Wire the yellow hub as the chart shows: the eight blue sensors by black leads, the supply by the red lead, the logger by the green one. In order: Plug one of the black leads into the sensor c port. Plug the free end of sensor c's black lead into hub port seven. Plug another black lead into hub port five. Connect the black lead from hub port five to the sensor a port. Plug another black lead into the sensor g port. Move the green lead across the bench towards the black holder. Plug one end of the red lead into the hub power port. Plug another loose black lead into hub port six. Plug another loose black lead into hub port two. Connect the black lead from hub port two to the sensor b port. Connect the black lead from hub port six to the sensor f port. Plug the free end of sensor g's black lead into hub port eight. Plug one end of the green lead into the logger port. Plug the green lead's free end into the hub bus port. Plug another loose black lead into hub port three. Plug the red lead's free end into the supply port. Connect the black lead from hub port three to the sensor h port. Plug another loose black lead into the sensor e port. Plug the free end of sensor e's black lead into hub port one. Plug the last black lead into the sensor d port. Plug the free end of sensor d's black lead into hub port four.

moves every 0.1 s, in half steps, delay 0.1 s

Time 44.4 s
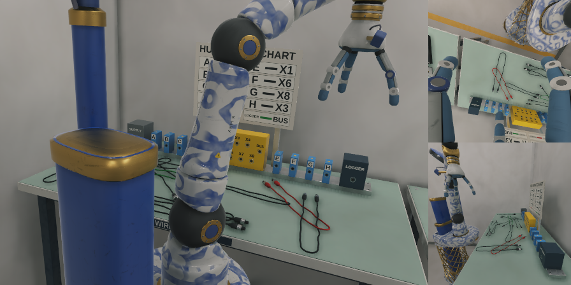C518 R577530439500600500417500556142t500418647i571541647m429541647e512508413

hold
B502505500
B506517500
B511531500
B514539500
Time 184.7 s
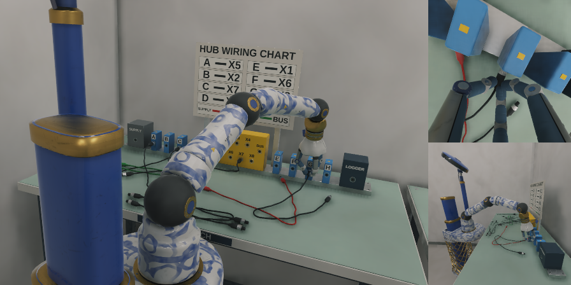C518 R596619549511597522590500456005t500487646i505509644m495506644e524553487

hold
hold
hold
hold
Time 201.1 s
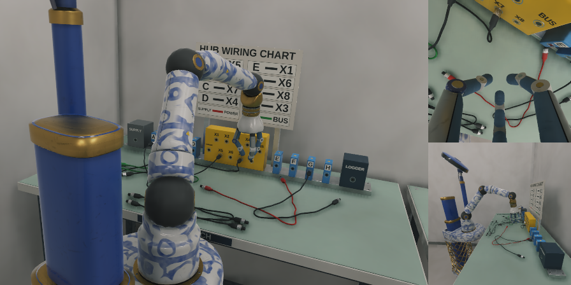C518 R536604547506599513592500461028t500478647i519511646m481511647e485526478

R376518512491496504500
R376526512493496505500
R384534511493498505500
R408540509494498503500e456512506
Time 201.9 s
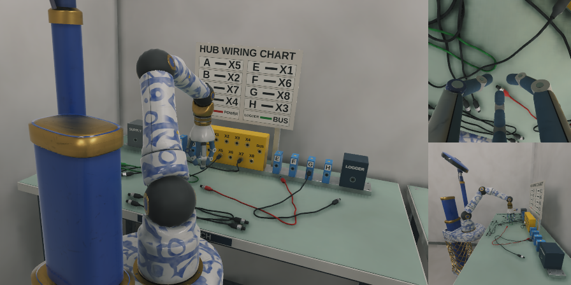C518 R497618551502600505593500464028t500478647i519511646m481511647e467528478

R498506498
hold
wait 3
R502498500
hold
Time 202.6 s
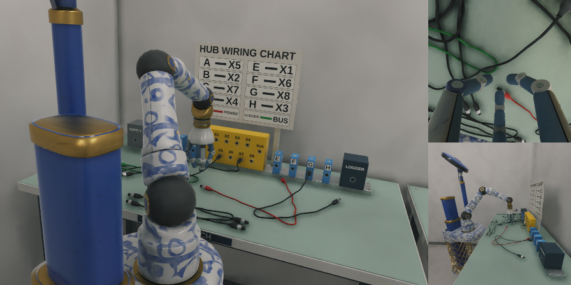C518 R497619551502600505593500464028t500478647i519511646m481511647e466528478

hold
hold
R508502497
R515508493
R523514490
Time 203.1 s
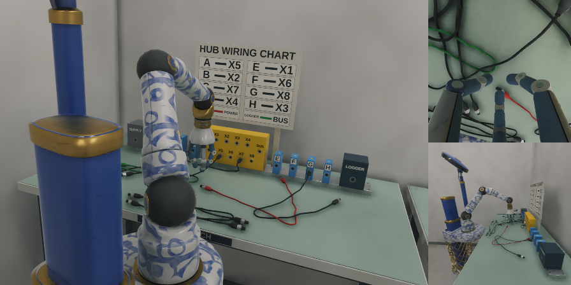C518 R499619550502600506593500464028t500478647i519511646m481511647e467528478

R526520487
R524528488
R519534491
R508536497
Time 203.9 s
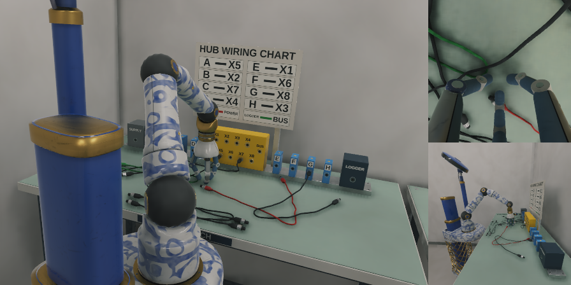C518 R500630550502600505593500464028t500478647i519511646m481511647e468531482

R481500509
R491504504
R496510501
R500510500
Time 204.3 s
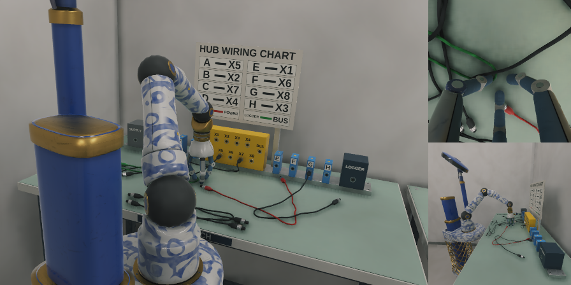C518 R497631551502600506593500464028t500478647i519511646m481511647e466532482

R502508500
hold
hold
hold
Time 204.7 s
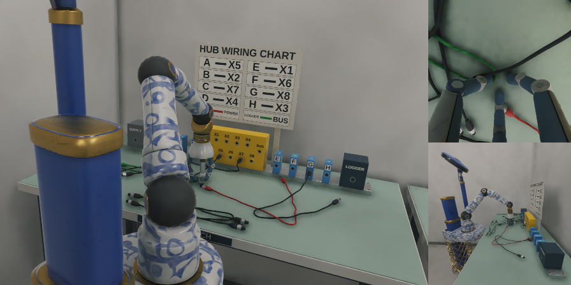C518 R498632551502600505593500464028t500478647i519511646m481511646e467532483

hold
hold
hold
hold
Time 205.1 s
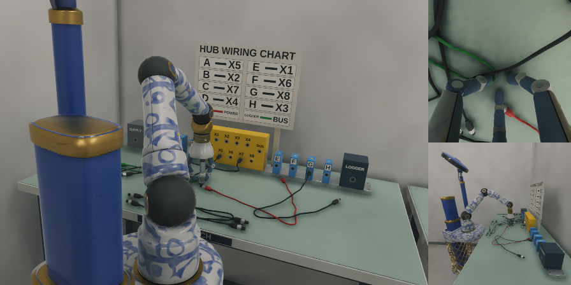C518 R498632551502600505593500464028t500478647i519511646m481511646e467532483

hold
hold
hold
Rt500501500i499500500m500501501
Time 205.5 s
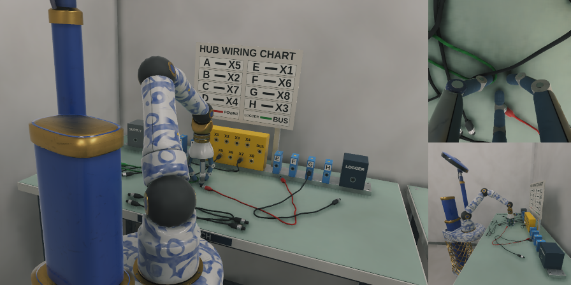C518 R498632551502600505593500464028t500478647i519511646m481511646e467532483

Rt500505500i496498500m504498500
hold
Rt500505500i496497500m504498500
R500502500t500505500i496497500m504498500
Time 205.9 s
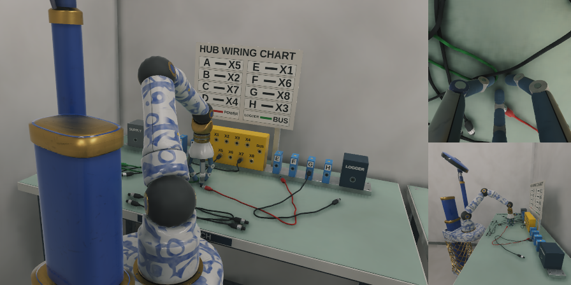C518 R498632551502600505593500464021t500482647i516509647m484509646e467532483

Rt500505500i496497500
Rt500505500i496498500m503498501
Rt500505500i495498500m503498501
Rt500505500i495498500m504498500
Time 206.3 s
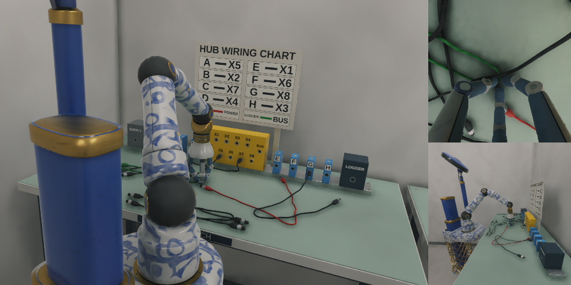C518 R497632551502600506593500464011t500488647i512507647m488507646e467532482

Rt500505500i495497500m504498500
Rt500506500i495497500m504498500
Rt500506499i494496499m504498500
Rt500507499i493495499m505497500
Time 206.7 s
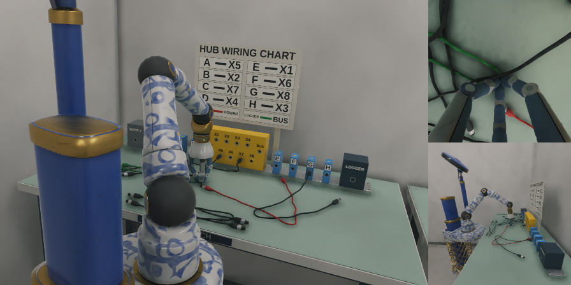C518 R497632551502600506593500464003t500492648i509506648m491505647e467532482

Rt500503498i497497498m506496499
Rm506496499
R500506500500500500500t500503498
Rt500509496i488493494m509495495
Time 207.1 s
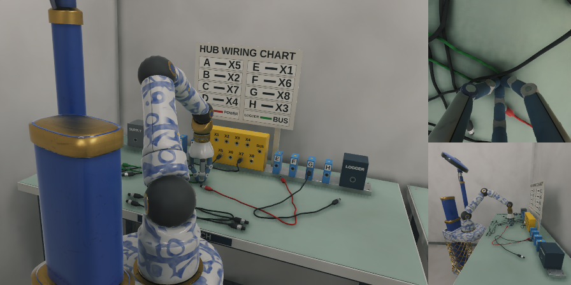C518 R498631551502600506593500464001t500492648i509505649m493504648e467532482

Rt500515493i481489489m516491489
Rt500520489i474485482m522487483
hold
hold
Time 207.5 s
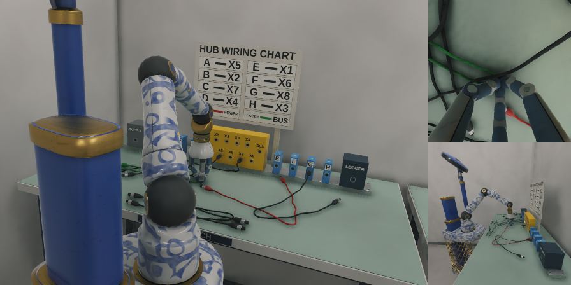C518 R498632551502600506593500464000t500495647i506503648m495504647e467532482

hold
hold
R500504502498500500500
R500506502496500501500
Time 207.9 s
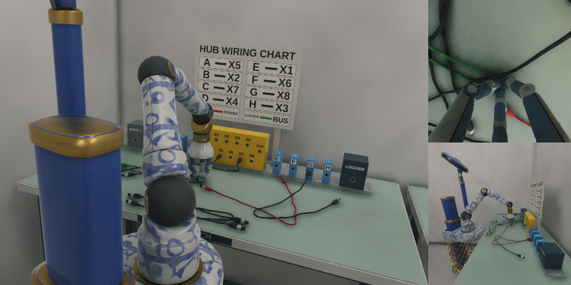C518 R497632551502600505593500464000t500495647i506503648m495504647e467532483

R502506502494500503500
hold
R500506500496500501500
R500506500
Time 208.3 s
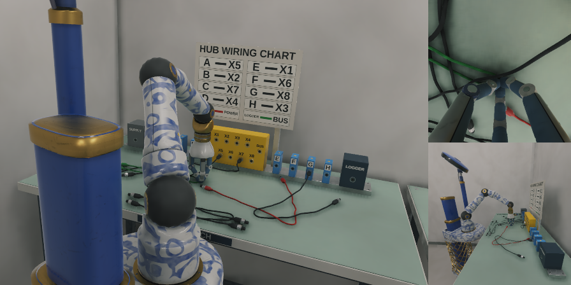C518 R498632551501600503593500464000t500495647i506503648m495504647e467533484

R500508500498500500500
hold
R506506499
R513504496
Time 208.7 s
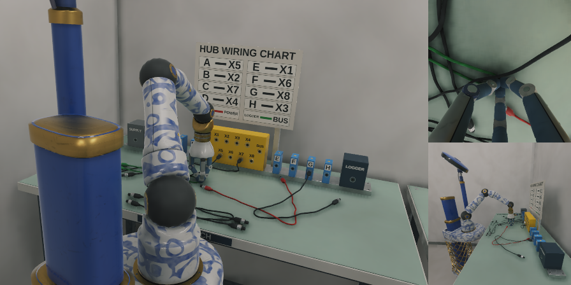C518 R498632551501600502593500464000t500495647i506503648m495504647e467534484

R526500489
R538496485
R551488481
R561482477m520487484
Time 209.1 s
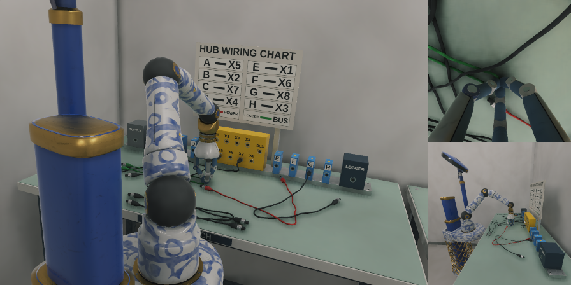C518 R505631548501600501593500464000t500494647i506503648m496504647e471532483

R574478472
R584474469
R587468466e535488492
R587460464e533488490
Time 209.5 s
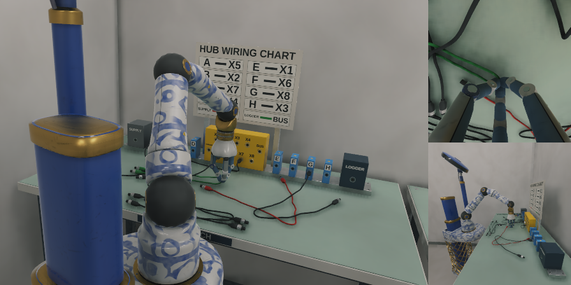C518 R519626543500600502593500464000t500494647i506503648m496504647e477530482

R581450465
R575442466502500498500
R569434465506500497500
R561428467511500496500
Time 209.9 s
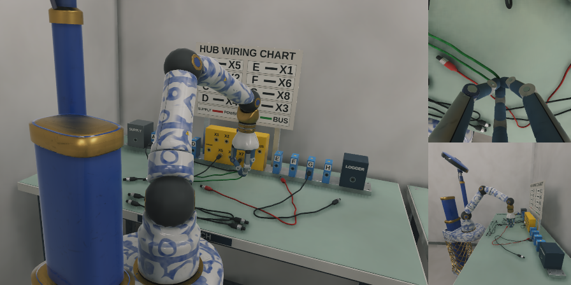C518 R536615535501600503593500464000t500494647i506503648m496504647e483526478

R553422466513500494500
R545416469513500494500
R535410471511500494500
R526404475513500496500
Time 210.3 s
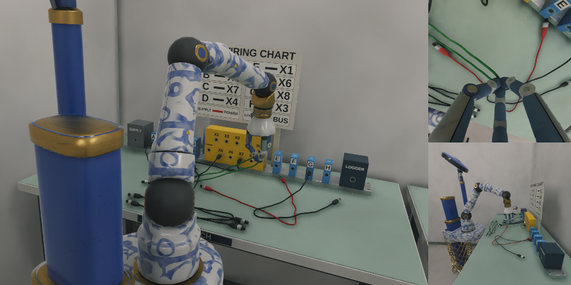C518 R547596528505599513593500464000t500494647i506503648m496504647e487517465

R511402480513500494500
R499402484513500494500
R486402488513500494500
R478402490513500496500
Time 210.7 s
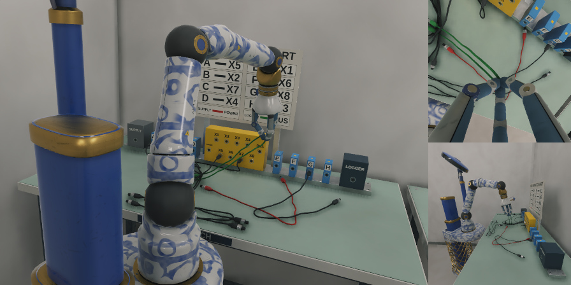C518 R548578525509597522593500464000t500494647i506503648m496504647e487512454

R472400491513500496500
R472402493513500496500
R476400492509500496500
R479402487506500497500
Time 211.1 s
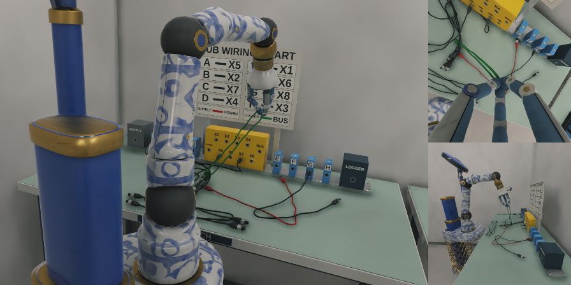C518 R542555523512594532593500464000t500494647i506503648m496504647e487508438

R489404482502500500500
R497408472
R510428453
R522452429
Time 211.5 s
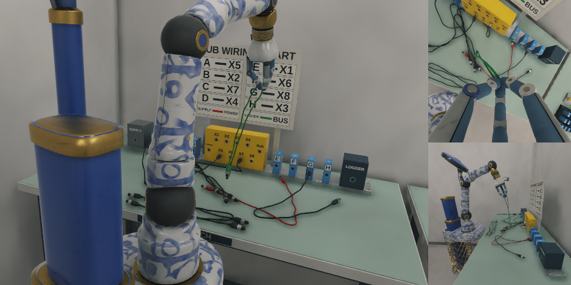C518 R541538518513593534593500464000t500494647i506503648m496504647e487508437

R529472411
R532486405
R531498403e520502419
R534504405
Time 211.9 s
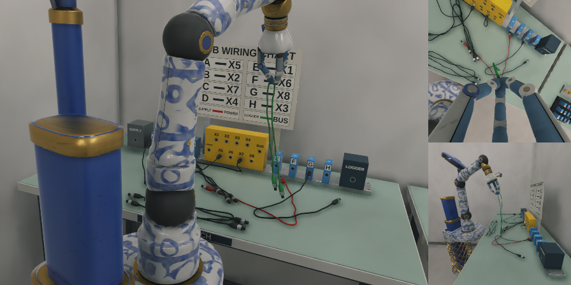C518 R547533500512593534594500465000t500494647i506503648m496504647e489507425

R531506413
R524506429
R517506446
R514504463
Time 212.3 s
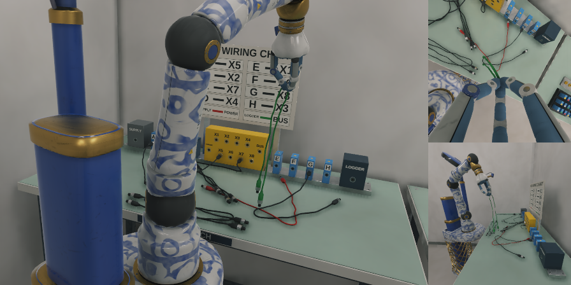C518 R553535483512593534594501465000t500494647i506503648m496504647e493508410

R509502480
R503500491
R500500498
hold
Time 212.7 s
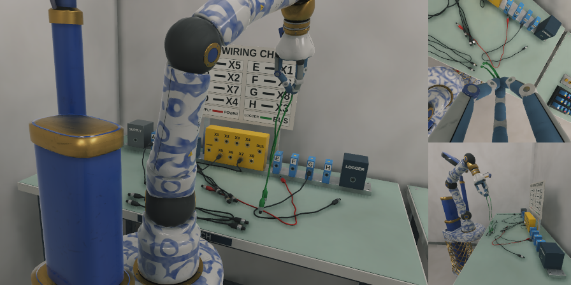C518 R554535479512594533594501465000t500494647i506503648m496504647e493509407

hold
hold
hold
hold
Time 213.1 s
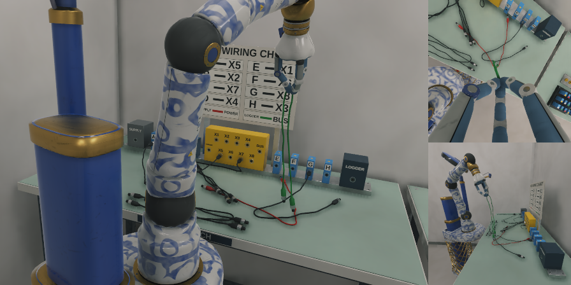C518 R554535479512594533594500465000t500494647i506503648m496504647e493509407

hold
hold
hold
hold
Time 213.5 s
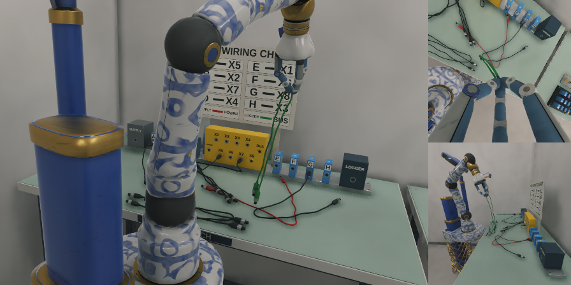C518 R554535479512594533594500465000t500494647i506503648m496504647e493509407

hold
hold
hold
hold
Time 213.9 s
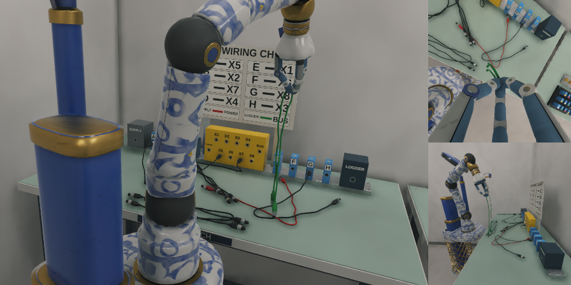C518 R554535479512594533594500465000t500494647i506503648m496504647e493509407

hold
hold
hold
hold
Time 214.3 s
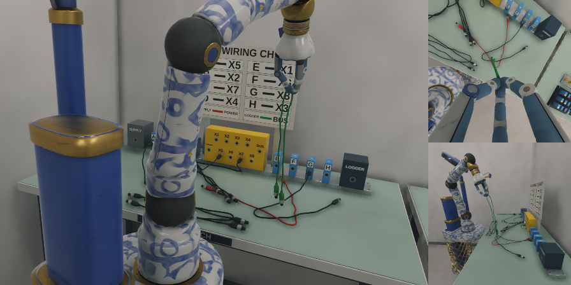C518 R554535479512594533594500465000t500494647i506503648m496504647e493509407

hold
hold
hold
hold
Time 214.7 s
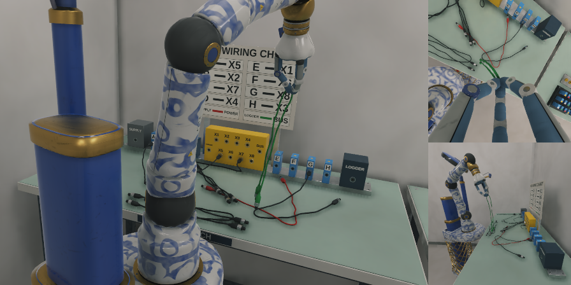C518 R554535479512594533594500465000t500494647i506503648m496504647e493509407

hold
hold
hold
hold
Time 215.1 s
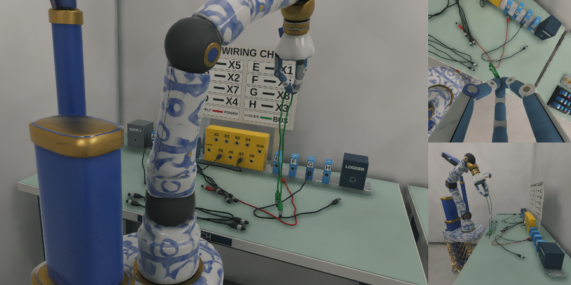C518 R554535479512594533594500465000t500494647i506503648m496504647e493509407

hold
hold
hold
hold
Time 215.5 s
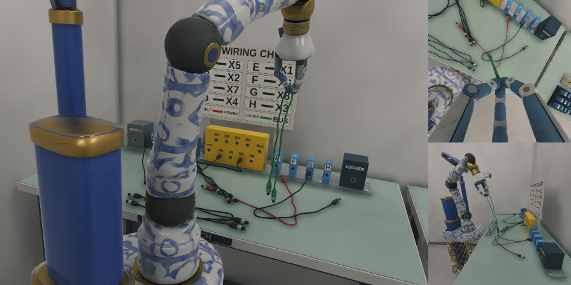C518 R554535479512594533594500465000t500494647i506503648m496504647e493509407

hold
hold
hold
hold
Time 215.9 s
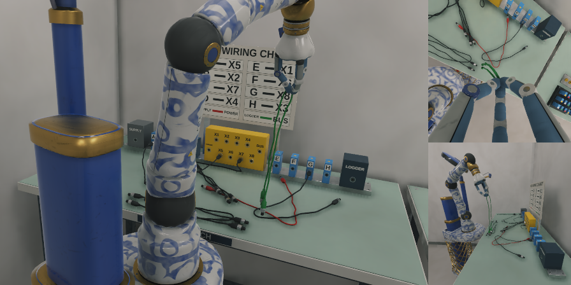C518 R554535479512594533594500465000t500494647i506503648m496504647e493509407

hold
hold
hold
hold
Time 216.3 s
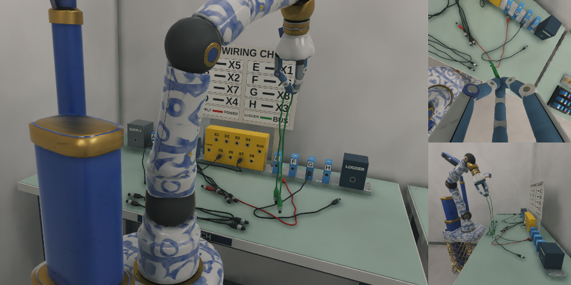C518 R554535479512594533594500465000t500494647i506503648m496504647e493509407

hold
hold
R500504488
R500510476
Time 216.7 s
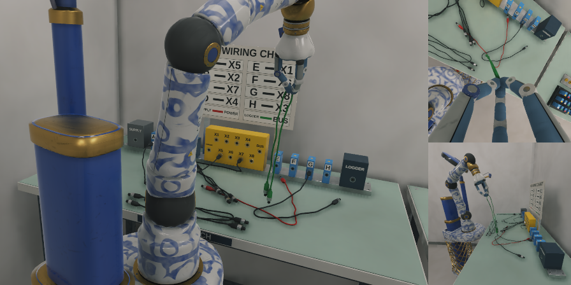C518 R554535479512594533594500465000t500494647i506503648m496504647e493509407

R497520462
R499530460
R504546467500500498500
R514558475e501514461
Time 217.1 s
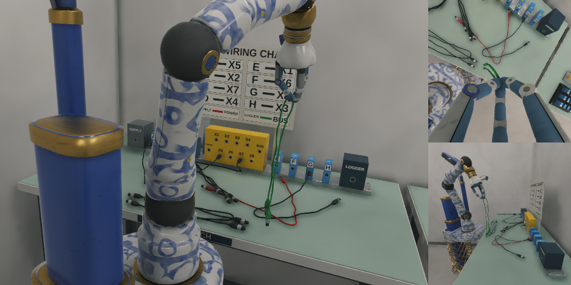C518 R554541471512593533594500465000t500494647i506503648m496504647e492511399

R529562481e510510476
R547562481
R565560480498500500500
R577560476496500501500e529496523
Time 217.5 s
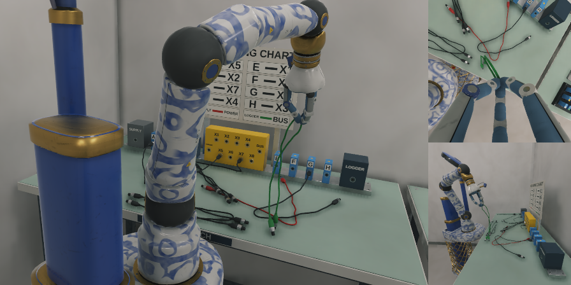C518 R561554467512594533594500465000t500494647i506503648m496504647e493513394

R581556473494500501500e538498528
R582556473494500501500e547500526
R583556475494502501500e556508518
R583556477496502499500e566518504
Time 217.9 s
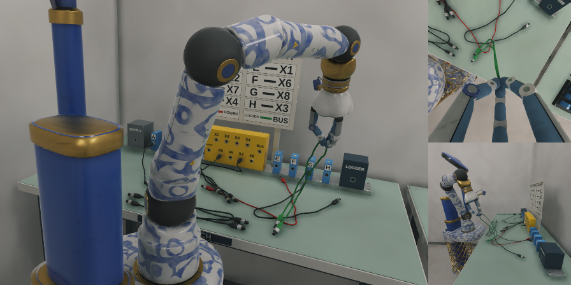C518 R578567462510595529594501465000t500494647i506503648m496504647e501513400

R581560477494500499500e572528495
R579564478494500499500
R578566480494502499500
R576568480494502499500
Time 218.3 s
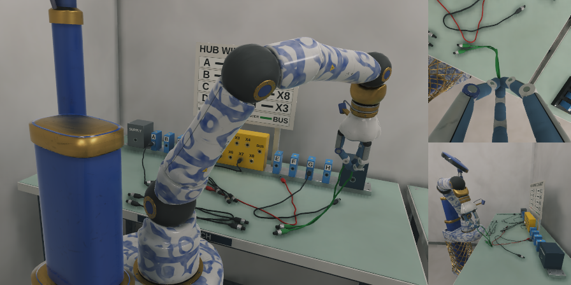C518 R595581457508596525594501465000t500494647i506503648m496504647e517518399

R574570481
R574572483496500501500
R572572483494502501500
R572576483494502499500
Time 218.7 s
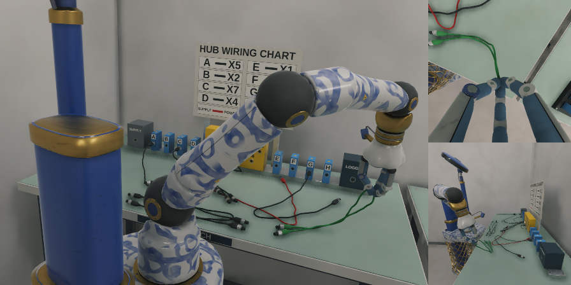C518 R609596453506597522594502465000t500494647i506503648m496504647e533528399

R570576483494500499500
R566578484494500499500
R565580486494502499500
R560582485496502499500
